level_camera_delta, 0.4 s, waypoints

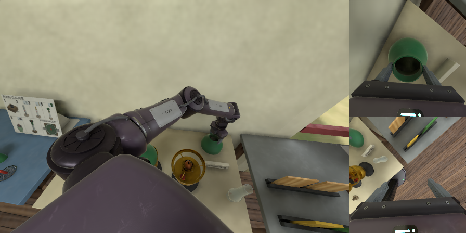R 446 280 -91, 0 100 0, 72 0 -69, 110. L 275 691 431, 0 100 0, 35 0 -94, 79. Base. Head 44 48. Camera 797, 0 74 67, 100 0 0

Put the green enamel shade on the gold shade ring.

R500500500500500500500 L497424498500503500490 B500500500
